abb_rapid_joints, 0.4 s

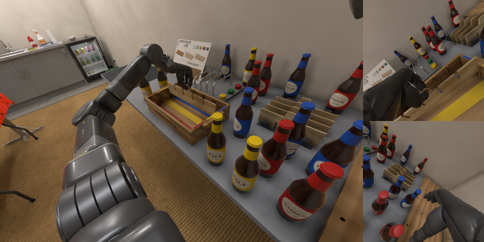R joints 120 12 -68 103 -103 111 -95, 436 25 1082, 0 0 -100, 100 0 0, 96, tips 15 -12 123, 21 106 124, 4 106 125, -13 107 122, -28 104 102. L joints 7 82 27 87 87 -70 -10, 476 583 945, 12 -2 -99, -99 5 -12, 0, tips 15 -41 123, 19 -55 125, 5 -54 125, -12 -49 122, -28 -51 109. Torso joints 180. Base. Head 54 35. Camera 128 75 1270, 37 66 -65, 80 -58 -14
T_ROB_R: MoveAbsJ [120.0,12.3,-68.2,103.1,-102.5,110.7,-94.6], vmax, fine, tool0;
T_ROB_R: g_MoveTo 96.0;
T_ROB_R: Set_thumb [14.9,-11.9,123.1];
T_ROB_R: Set_index [21.1,105.6,124.2];
T_ROB_R: Set_middle [3.9,106.2,125.3];
T_ROB_R: Set_ring [-12.6,106.7,121.6];
T_ROB_R: Set_little [-28.2,104.3,102.2];
T_ROB_L: MoveAbsJ [7.2,81.7,26.6,86.9,87.5,-69.9,-9.6], vmax, fine, tool0;
T_ROB_L: g_MoveTo 0.0;
T_ROB_L: Set_thumb [15.1,-40.8,123.4];
T_ROB_L: Set_index [18.8,-55.1,125.2];
T_ROB_L: Set_middle [4.8,-54.2,125.2];
T_ROB_L: Set_ring [-12.4,-49.3,121.8];
T_ROB_L: Set_little [-28.0,-51.4,109.4];
Set_torso [180.0];
Set_base [0.0,0.0,0.0];
Set_head [54.5,35.4];

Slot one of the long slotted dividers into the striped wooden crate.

T_ROB_L: MoveAbsJ [6.1,78.6,26.8,87.9,85.0,-68.9,-10.2], vmax, fine, tool0;
T_ROB_L: Set_thumb [16.1,-64.8,112.4];
T_ROB_L: Set_index [19.9,-37.1,117.2];
T_ROB_L: Set_middle [4.6,-44.6,120.7];
T_ROB_L: Set_ring [-12.5,-49.2,121.8];
T_ROB_L: Set_little [-27.9,-51.4,109.4];
